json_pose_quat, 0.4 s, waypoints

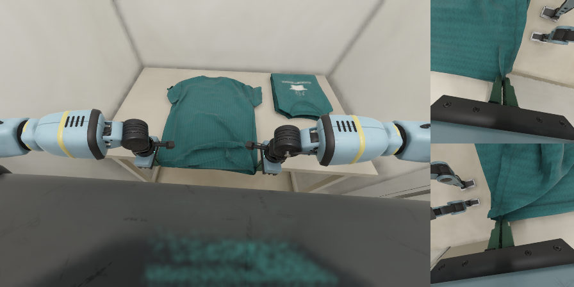R 383 -160 825, 3 10 -99, 100 0 3, 2. L 376 267 825, 4 8 -100, -100 1 -3, 5. Base. Camera 143 5 1371, 53 4 -85, 7 -100 0
{"right": {"position": [0.383, -0.160, 0.825], "rotation": [0.026, -0.707, -0.705, -0.048], "gripper": 0.002}, "left": {"position": [0.376, 0.267, 0.825], "rotation": [0.041, -0.705, 0.708, 0.016], "gripper": 0.005}, "base": [0.000, 0.000, 0.000]}

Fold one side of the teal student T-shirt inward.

{"right": {"position": [0.383, -0.161, 0.825], "rotation": [0.026, -0.707, -0.705, -0.047], "gripper": 0.013}, "left": {"position": [0.376, 0.272, 0.822], "rotation": [0.040, -0.705, 0.708, 0.016], "gripper": 0.007}}
